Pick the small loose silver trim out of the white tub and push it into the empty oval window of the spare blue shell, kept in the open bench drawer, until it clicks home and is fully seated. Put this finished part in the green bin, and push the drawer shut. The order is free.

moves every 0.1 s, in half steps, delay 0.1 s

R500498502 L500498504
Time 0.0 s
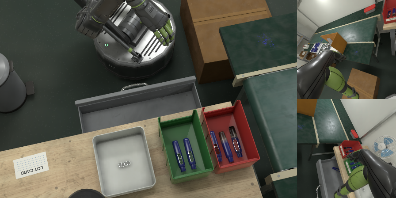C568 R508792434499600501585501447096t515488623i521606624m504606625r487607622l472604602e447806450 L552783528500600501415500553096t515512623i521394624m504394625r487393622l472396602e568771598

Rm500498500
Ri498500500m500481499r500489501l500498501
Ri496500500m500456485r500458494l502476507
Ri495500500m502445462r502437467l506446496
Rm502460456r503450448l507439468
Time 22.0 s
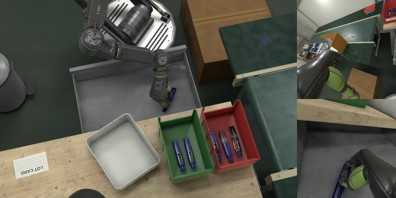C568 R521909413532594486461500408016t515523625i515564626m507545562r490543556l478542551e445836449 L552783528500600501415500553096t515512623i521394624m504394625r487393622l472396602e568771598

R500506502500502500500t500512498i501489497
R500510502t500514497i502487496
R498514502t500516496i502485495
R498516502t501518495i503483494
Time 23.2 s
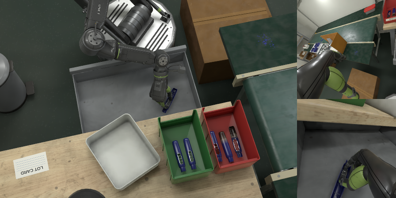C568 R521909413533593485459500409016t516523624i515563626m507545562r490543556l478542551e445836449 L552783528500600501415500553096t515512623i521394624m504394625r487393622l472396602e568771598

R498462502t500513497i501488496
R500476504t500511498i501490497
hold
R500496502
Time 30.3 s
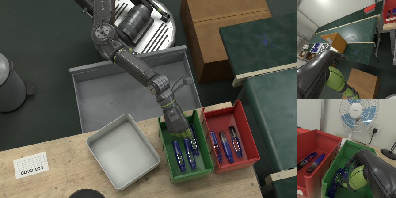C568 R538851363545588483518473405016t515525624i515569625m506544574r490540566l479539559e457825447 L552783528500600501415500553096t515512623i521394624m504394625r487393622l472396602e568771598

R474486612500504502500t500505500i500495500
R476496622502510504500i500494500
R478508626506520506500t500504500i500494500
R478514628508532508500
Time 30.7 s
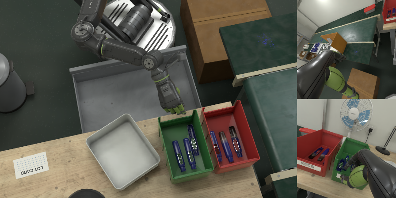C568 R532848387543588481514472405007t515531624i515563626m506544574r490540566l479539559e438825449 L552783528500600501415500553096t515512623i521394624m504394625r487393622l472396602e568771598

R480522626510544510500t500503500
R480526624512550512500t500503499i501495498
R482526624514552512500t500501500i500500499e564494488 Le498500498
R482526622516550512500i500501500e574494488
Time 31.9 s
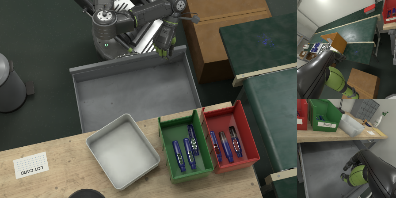C568 R520862449511597479440490421001t515535624i516558625m506544574r490540566l479539559e463805450 L552783528500600501415500553096t515512623i521394624m504394625r487393622l472396602e568771598

R480532616518548504500e572442538
R480544600516542502500e562470530
R486560578512532500500e554508514
R492584548510520500500e546540500
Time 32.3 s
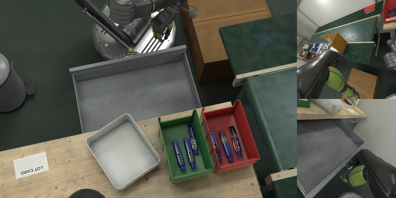C568 R515869473503599487416495446001t515535624i516558625m506544574r490540566l479539559e479793458 L552783528500600501415500553096t515512623i521394624m504394625r487393622l472396602e568771598

R498596520508510500500e534562490
R504586490504504500500e518562486
R508564466
R512536442
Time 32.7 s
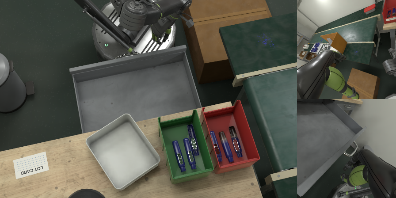C568 R515890477501600491411497455001t515535624i516558625m506544574r490540566l479539559e486806456 L552783528500600501415500553096t515512623i521394624m504394625r487393622l472396602e568771598

R516514426498500498500
R518502418496500498500
R520504410494498498500
R520504412490498496500i500502500
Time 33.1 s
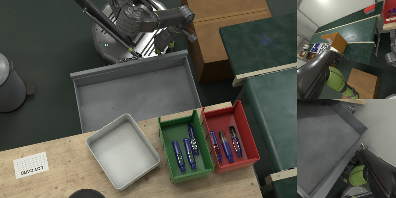C568 R518894463502599490411497455001t515535624i516557625m506544574r490540566l479539559e483808454 L552783529500600500415500553096t515512623i521394624m504394625r487393622l472396602e568771598

R520506414484500496500
R518510416478500494500e498524494
R518512418472500492500e500528494
R518514420468500492500e504532496
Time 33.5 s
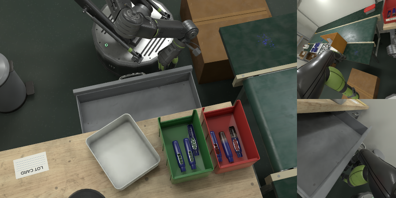C568 R522896443504598478411494455001t515535624i516557625m506544574r490540566l479539559e481811453 L552783528500600501415500553096t515512623i521394624m504394625r487393622l472396602e568771598

R520514420468498492500i500503501e508532498
R518514420468498492500e512532500
R518514418466500492500e510540500
R518518418466500492500i499503501e510552500
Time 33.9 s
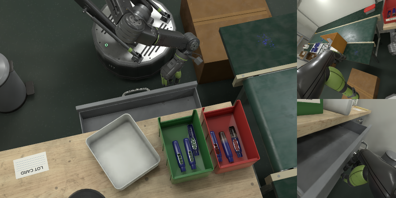C568 R526899424510589456410488457001t515535624i516557625m506544574r490540566l479539559e483818452 L552783528500600501415500553096t515512623i521394624m504394625r487393622l472396602e568771598

R518516418466500492500e514550504 Le500500498
R518516418466500492500i499504501e518554508
R518516420466500492500
R516516424468498492500
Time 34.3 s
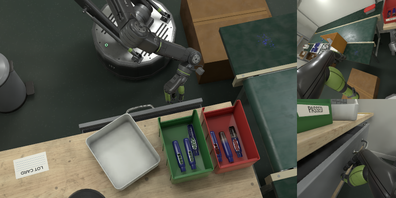C568 R530902405513575435409483461001t515535624i516558625m506544574r490540566l479539559e487829453 L552783528500600501415500553096t515512623i521394624m504394625r487393622l472396602e568771598

R518512428472498494500
R514510438478500496500
R510504452486500496500
R508500466492498498500i500501501
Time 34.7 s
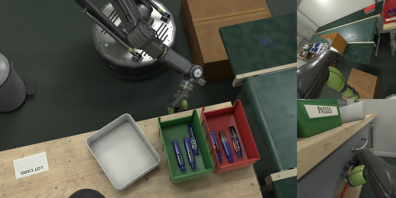C568 R534906388516559421409479465002t515535624i516560626m506544574r490540566l479539559e494840458 L552783528500600501415500553096t515512623i521394624m504394625r487393622l472396602e568771598

R506496472
R504496476
R504496482
R504498492i500498499
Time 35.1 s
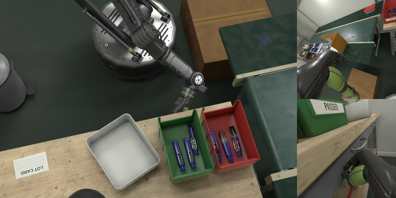C568 R536906381517556419409478465002t515535624i516561627m506544574r490540566l479539559e497844461 L552783528500600501415500553096t515512623i521394624m504394625r487393622l472396602e568771598

R502496492
hold
Ri500498499
R504496494
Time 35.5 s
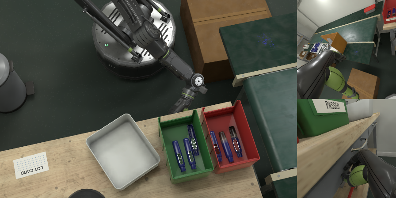C568 R535906380517556419409478466002t515535624i516559626m506544574r490540566l479539559e498846462 L552783528500600501415500553096t515512623i521394624m504394625r487393622l472396602e568771598

hold
R504496498t500497500i500502500
R502496508i500503500
R496496524t500492500i500508499
R488498550t500490500i499512500
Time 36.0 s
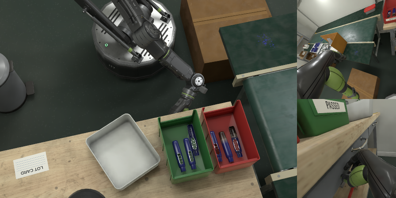C568 R536906380517556419409478465004t515533624i516560625m506544574r490540566l479539559e498845462 L552783528500600501415500553096t515512623i521394624m504394625r487393622l472396602e568771598

R484496570t500493500i499508500
R482494576t500486500i499514501
R484496570t500493500i500506500 L500498504
R488498552t500488500i500511500
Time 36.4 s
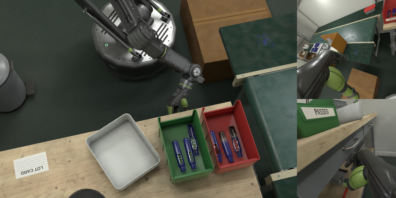C568 R533906395518556419409478465025t515519625i515575626m506544574r490540566l479539559e492838457 L552783528500600501415500553096t515512623i521394624m504394625r487393622l472396602e568771598

R492498532
hold
hold
R500496502
